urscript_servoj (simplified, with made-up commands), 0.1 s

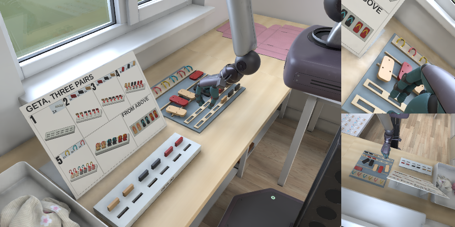R joints 0 70 10 130 15 -61 -7, 392 48 89, 4 -1 -100, 99 -10 4, 20, tips 15 29 124, 23 63 125, 7 64 126, -10 41 65, -22 39 59. Torso joints 863. Base. Camera 58 839 703, 41 -67 -61, -85 -52 0
servoj([0.0060, 1.2292, 0.1774, 2.2667, 0.2673, -1.0682, -0.1229])
rq_move(203)
set_thumb([0.015, 0.029, 0.124])
set_index([0.023, 0.063, 0.125])
set_middle([0.007, 0.064, 0.126])
set_ring([-0.010, 0.041, 0.065])
set_little([-0.022, 0.039, 0.059])
set_torso([0.863])
set_base([0.000, 0.000, 0.0000])

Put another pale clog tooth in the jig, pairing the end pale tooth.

servoj([0.1762, 1.2254, 0.0440, 2.2867, 0.0011, -1.0603, -0.0762])
set_thumb([0.015, 0.030, 0.124])
set_ring([-0.010, 0.040, 0.066])
set_little([-0.021, 0.039, 0.058])
set_base([0.000, 0.000, -0.0001])
